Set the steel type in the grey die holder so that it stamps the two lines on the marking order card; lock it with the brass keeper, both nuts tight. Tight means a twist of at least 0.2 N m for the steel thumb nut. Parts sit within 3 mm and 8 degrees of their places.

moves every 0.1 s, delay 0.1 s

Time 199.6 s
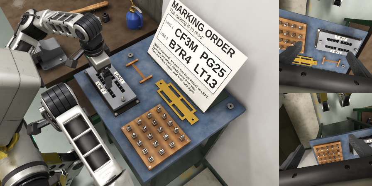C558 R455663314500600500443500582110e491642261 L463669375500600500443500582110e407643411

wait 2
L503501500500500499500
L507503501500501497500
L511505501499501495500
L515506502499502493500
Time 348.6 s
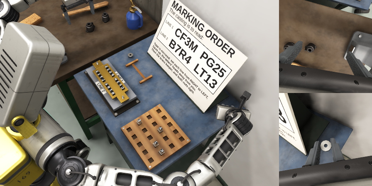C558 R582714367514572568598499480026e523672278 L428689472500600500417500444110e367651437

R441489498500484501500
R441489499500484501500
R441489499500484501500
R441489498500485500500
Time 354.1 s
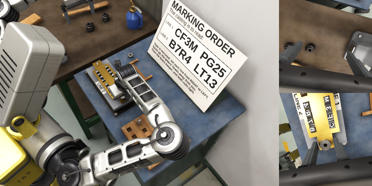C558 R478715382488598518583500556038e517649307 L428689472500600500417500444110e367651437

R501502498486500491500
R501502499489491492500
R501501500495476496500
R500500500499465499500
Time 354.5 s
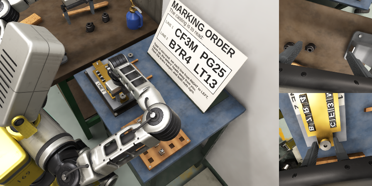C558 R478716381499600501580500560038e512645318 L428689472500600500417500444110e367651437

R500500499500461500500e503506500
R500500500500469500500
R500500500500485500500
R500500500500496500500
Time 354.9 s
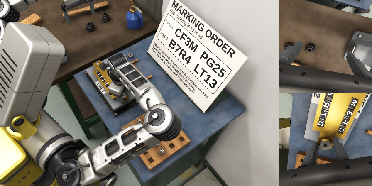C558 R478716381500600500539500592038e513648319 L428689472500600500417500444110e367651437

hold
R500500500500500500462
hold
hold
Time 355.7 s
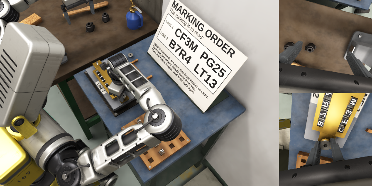C558 R478716381500600499549501587024e513648319 L428689472500600500417500444110e367651437

R500501500500549500500e494488499
R500501500500550500500
R500500501500550500500
R500500501500550500500
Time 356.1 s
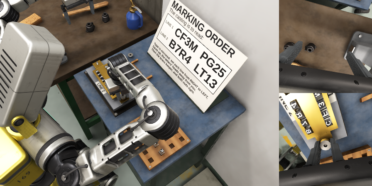C558 R478716381500600500594501533024e510643319 L428689472500600500417500444110e367651437

R500500501500550500500e490486500
R500500501500550500500
R500500500500550500500
R500500500500550500500
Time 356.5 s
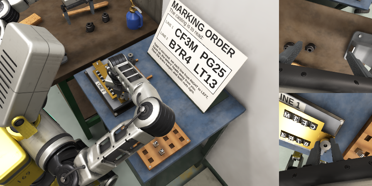C558 R478716381499600500592501462024e507638319 L428689472500600500417500444110e367651437

R500500500500550500500
R500500500500550500500e486484502
R500500500500550500500
R500500500500550500500e488489502
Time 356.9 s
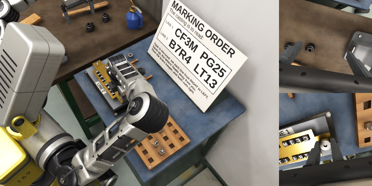C558 R478716381500600500543501410024e502633319 L428689472500600500417500444110e367651437

R500500500500550500500e493494501
R500500500500550500500e498499501
R500500500500550500500
R500500500500539500500e494495501
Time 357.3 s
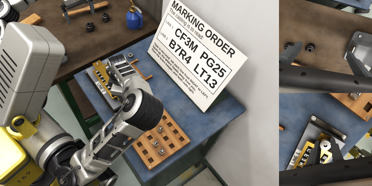C558 R478716381500600501472501404024e499629320 L428689472500600500417500444110e367651437

R500500500500519500500
R500500500500505500500
hold
hold
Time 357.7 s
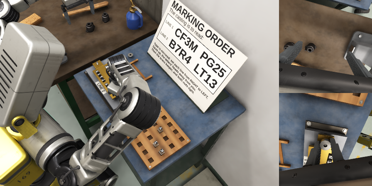C558 R478716381500600501448501415024e497628320 L428689472500600500417500444110e367651437

L514508494500500500460
L529516488500500500460
L540521483500500500460
L544522482500500500470
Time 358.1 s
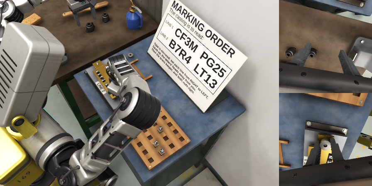C558 R478716381500600501448501415024e497628320 L434692470500600500417500444070e371652437

L546524482
L546524482
L545523482
L546523482
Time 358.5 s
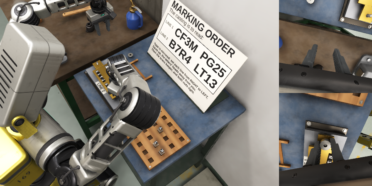C558 R478716381500600501448501415024e497628320 L456703461500600500417500444040e387655436

L547524482
L546524483
L541523484
L535523486
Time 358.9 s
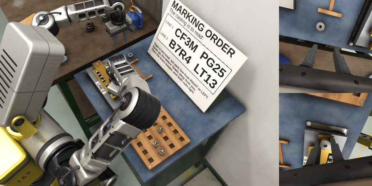C558 R478716381500600501448501415024e497628320 L475713454500600499417499444040e406661430

L523522491
L512521496
L504517499
L501514500
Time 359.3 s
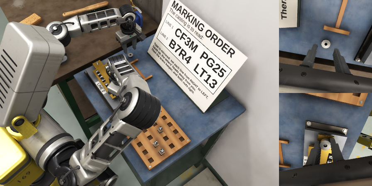C558 R478716381500600501448501415024e497628320 L484722451500600500417500444040e417668424

hold
L500503500
L500500500
hold
L500501500
L500505499
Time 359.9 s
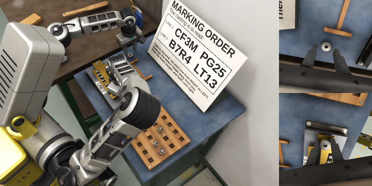C558 R478716381500600501448501415024e497628320 L484725451500600500417500444040e417669424

L500510497
L500512498
L500511499
L500508500
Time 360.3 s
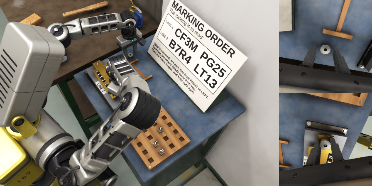C558 R478716381500600501448501415024e497628320 L484728450500600500417500444040e416671425

L500505500
hold
hold
L500500500500500500460
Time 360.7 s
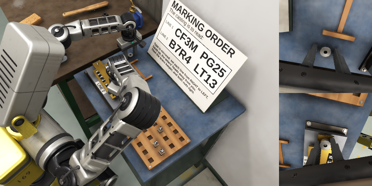C558 R478716381500600501448501415024e497628320 L484731450500600500417500444040e416672425

hold
hold
hold
L500498500
L500493500
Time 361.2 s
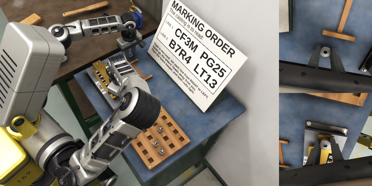C558 R478716381500600501448501415024e497628320 L484731450500600500417500444024e416672425

L500485500
L499474499
L496465497500499500500
L485461491500494500500e481470509
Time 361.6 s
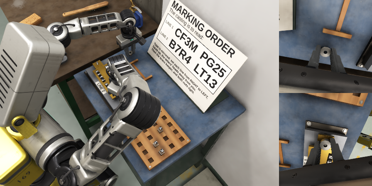C558 R478716381500600501448501415024e497628320 L484725450500600500417500444024e416669425

L473463485500489500500
L462473480499485501500
L456484475499482501500
L453490473499481500500
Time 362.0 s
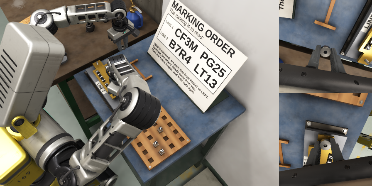C558 R478716381500600501448501415024e497628320 L476711445500600501424501435024e403657430

L452491472499481500500
L455492474499482501500
L461495477499484501500e464489503
L473505484499489501500
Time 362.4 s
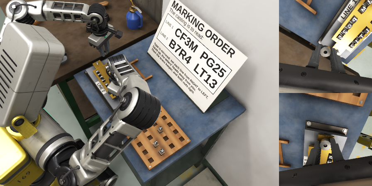C558 R478716381500600501448501415024e497628320 L455706433500600500446500416024e382650435

L484513490499493501500
L493516496
L498513499500499500500
L500507500
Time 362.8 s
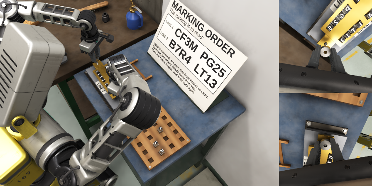C558 R478716381500600501448501415024e497628320 L446710428499600499457499410024e375650436

hold
hold
L500500500
L500502500
L500505500
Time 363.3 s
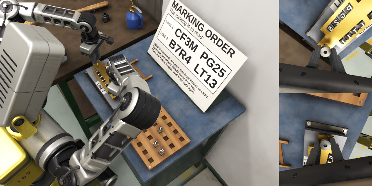C558 R478716381500600501448501415024e497628320 L446712428500600500457499410024e375651437

L500505500
hold
L500501500
L500502500
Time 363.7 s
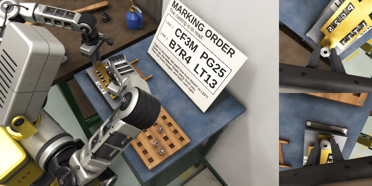C558 R478716381500600501448501415024e497628320 L446713428500600500457499410024e375651437

L500503500
L500505501
L500505501
L499504501
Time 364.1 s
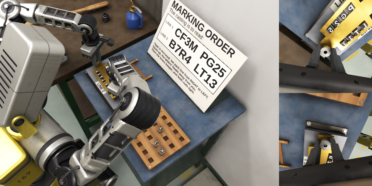C558 R478716381500600501448501415024e497628320 L447715428500600499456499410024e376652437

L499504501
L500504502
L500503502
L500500500500500500500
L500500501
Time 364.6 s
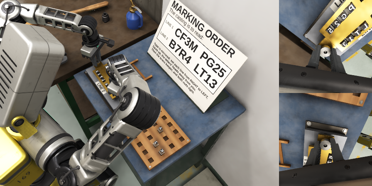C558 R478716381500600501448501415024e497628320 L447716427500600499456499410024e376652437

hold
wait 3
L499500502501521500500
L499500502501541500500
L499500502501550500500
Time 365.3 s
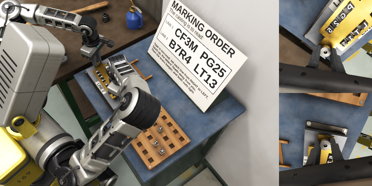C558 R478716381500600501448501415024e497628320 L447716427500600499454499411024e375653438

L500500502501551499500e499506502
L500500502500552499500
L500500502500552499500
L500500502501551499500e498505502
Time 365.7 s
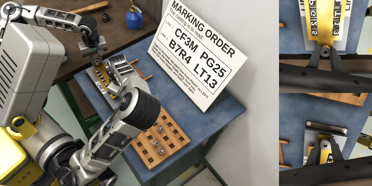C558 R478716381500600501448501415024e497628320 L447716427500600499404500473024e375656439

L500500502501551499500
L500500502500552499500
L500499502500552499500
L500499502500551498500e497505502
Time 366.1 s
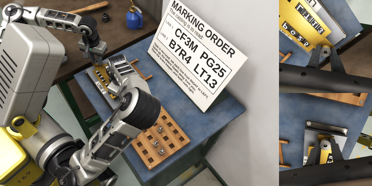C558 R478716381500600501448501415024e497628320 L447716427500600499411500545024e375659440

L500499502500551498500
L500499502500552498500
L500499502500548499500
L500499501500531499500e499501500
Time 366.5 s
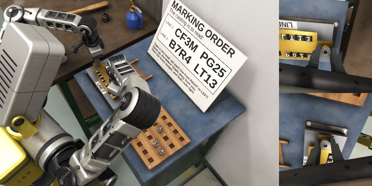C558 R478716381500600501448501415024e497628320 L447716427500600499465501594024e375662440

hold
hold
hold
R500500500500500500514 L500499501500500500514
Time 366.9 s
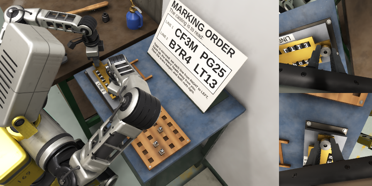C558 R478716381500600501448501415024e497628320 L447716427500600499491501600024e375662440

hold
hold
hold
hold
L501503500
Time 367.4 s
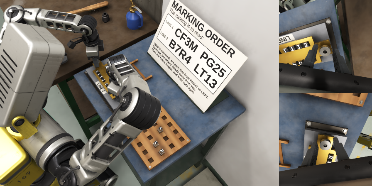C558 R478716381500600501448501415038e497628320 L447715427500600499491501600038e375662440

R500500501500497500500 L501505499501497500500
R500500501500479500500 L501504499501478500500
R500500500500460500500 L500501500500457500500
R500500499500450500500 L500499501500446500500
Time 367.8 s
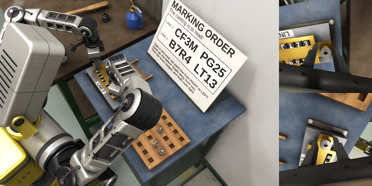C558 R478716381500600501466501406038e498629320 L447717427500600500470500596038e376662440

R500500500500449500500 L500500501500444500500e499492498
R500500500500449500500 L500500500500444500500
R500500500500448500500 L500499500500444500500
R499501500500448500500e510512500 L500500500500444500500
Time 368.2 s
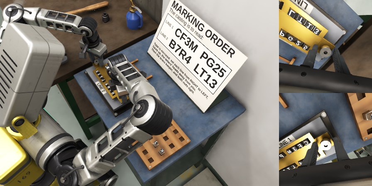C558 R478716381500600500539500408038e505636319 L447717428501600500410500544038e375659440

R499500500500449500500 L500500500500444500500
R500500500500449500500 L500500500500444500500e501491497
R501500500500448500500 L500500500500444500500
R500500500500448500500 L500500500500444500500
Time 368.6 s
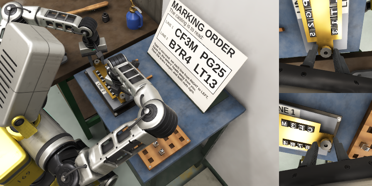C558 R478716381500600500592500460038e509641319 L447717428500600500407500464038e376657439

R500500500500449500500e506511501 L500500500500444500500
R500501500500449500500 L500500500500444500500
R500500500500448500500 L500500500500444500500e501489496
R500500500500448500500 L499500500500444500500
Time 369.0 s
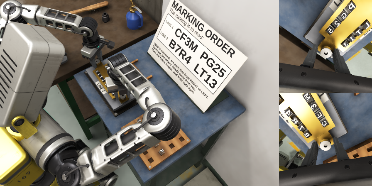C558 R478716381500600500594500534038e512646319 L447717428500600500462500407038e376654438

R500500500500449500500 L500499499501444500500
R500501500500449500500e503508501 L500500499500445500500
R500500500500448500500 L500500500500445500500
R500499500500448500500 L500500501500444500500e501489495
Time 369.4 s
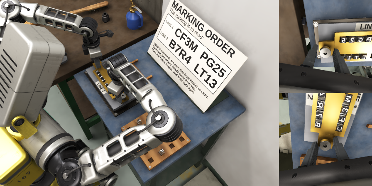C558 R478716381500600500545500589038e514651320 L447717427499600500541500409038e376650436

R500500500499449500500 L500500500500444500500
R500500500500449500500 L500500499500444500500
R500500500500448500500 L500500500500444500500
R500500500500448500500e502506500 L500500500500444500500e502488493
